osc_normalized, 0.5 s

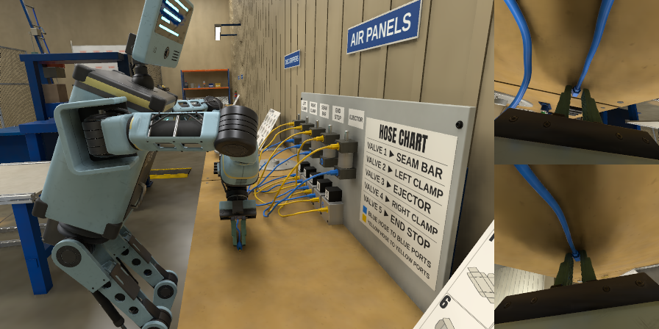R 381 -237 17, -3 -64 -77, 100 -5 0, 14. L 382 362 17, -2 64 -77, -100 -3 0, 20. Base. Camera 331 -1044 466, 10 96 -26, 99 -11 -3

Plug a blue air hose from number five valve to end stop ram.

[0.011, 0.023, 0.135, 0.026, -0.023, 0.063, 1.00, 0.012, -0.048, 0.168, -0.013, -0.018, -0.069, 0.99, 0.000, 0.000, 0.000]
